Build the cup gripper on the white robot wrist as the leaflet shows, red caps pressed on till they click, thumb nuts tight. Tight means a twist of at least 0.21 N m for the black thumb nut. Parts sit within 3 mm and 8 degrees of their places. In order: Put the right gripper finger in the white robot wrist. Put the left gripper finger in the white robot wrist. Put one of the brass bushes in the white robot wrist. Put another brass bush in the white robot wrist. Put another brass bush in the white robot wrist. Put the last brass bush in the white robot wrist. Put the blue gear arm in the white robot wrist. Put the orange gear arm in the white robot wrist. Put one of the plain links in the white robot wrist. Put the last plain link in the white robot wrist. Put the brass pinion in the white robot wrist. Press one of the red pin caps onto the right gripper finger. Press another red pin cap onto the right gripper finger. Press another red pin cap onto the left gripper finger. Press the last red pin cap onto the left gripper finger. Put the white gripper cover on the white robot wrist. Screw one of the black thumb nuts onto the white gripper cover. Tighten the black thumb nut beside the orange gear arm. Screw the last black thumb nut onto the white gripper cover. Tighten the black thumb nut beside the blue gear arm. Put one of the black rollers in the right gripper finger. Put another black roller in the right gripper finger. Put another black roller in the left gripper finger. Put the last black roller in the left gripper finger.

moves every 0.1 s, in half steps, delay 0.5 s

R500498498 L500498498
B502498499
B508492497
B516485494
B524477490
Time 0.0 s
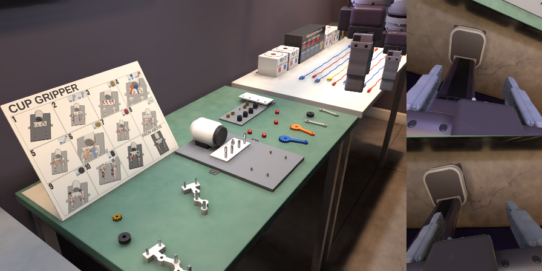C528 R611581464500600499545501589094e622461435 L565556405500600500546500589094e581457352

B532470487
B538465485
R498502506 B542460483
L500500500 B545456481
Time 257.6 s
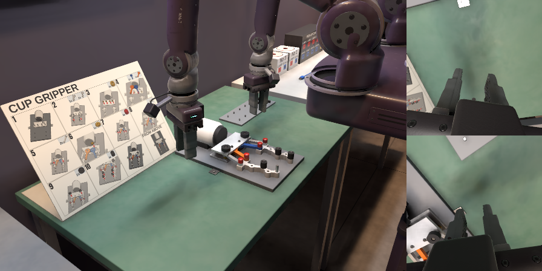C528 R540624526500600499587501550028e556499518 L483614440500600500551500414036e499489435

R509500603502518500500
R509504597502518500500
R508508584502516500500
R505518558502510500500
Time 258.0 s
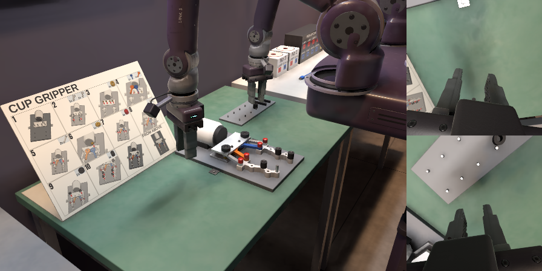C528 R541624548500600499593501538028e562502532 L483614440500600500551500414036e499489435

R502528532502506500500
R501520514
hold
R500498498502500500500
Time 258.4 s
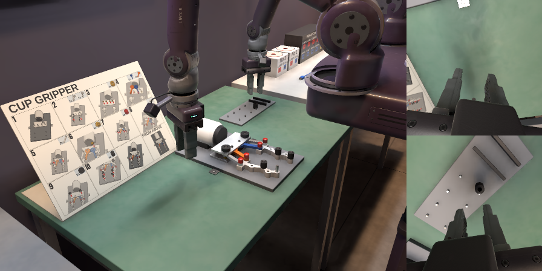C528 R542625569500600499597501526028e568508542 L483614440500600500551500414036e499489435

hold
hold
R506512490
R511524482
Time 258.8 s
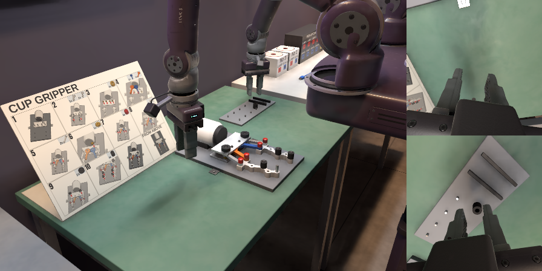C528 R543630573500600499597500523028e568513545 L483614440500600500551500414036e499489435

R509536482
R507542486
R504538492
R502526498
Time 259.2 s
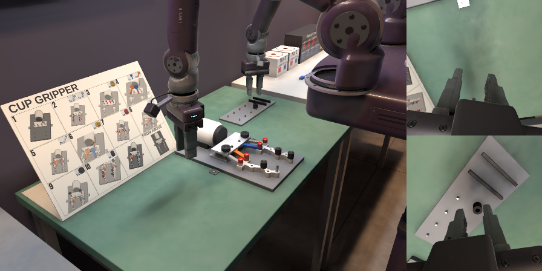C528 R543631572500600500597500523028e568513545 L483614440500600500551500414036e499489435

R502512500
hold
R502498498
R502498498500500500472
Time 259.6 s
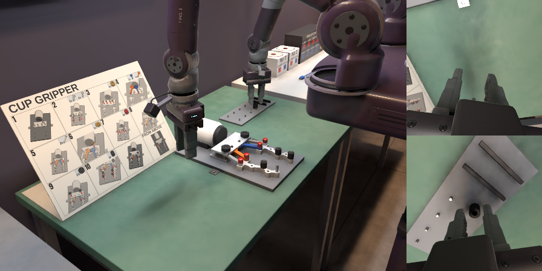C528 R544639569500600500597500523028e566520545 L483614440500600500551500414036e499489435

hold
hold
hold
hold
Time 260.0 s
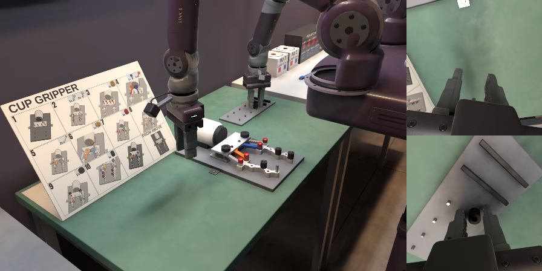C528 R544641569500600500597500523028e566521545 L483614440500600500551500414036e499489435

hold
R502476498
R502454496
R501452478500496500500
R502460456500492500500
R501472430500488500500
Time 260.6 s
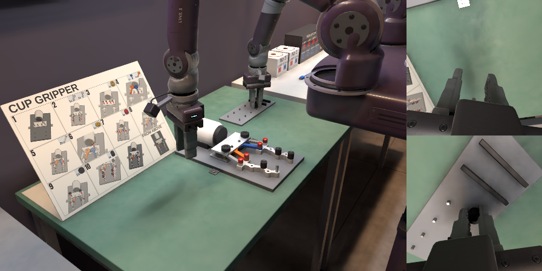C528 R544641569500600500597500523017e566522545 L483614440500600500551500414036e499489435

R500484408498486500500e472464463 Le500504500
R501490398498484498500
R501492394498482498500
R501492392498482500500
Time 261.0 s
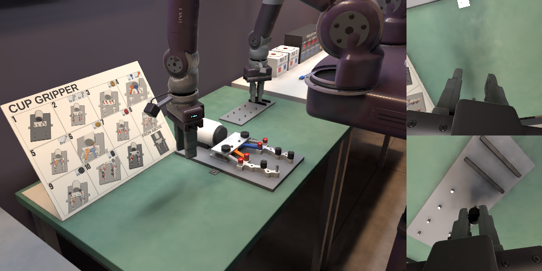C528 R544632565500600501597500526017e566512542 L483614440500600500551500414036e499489435

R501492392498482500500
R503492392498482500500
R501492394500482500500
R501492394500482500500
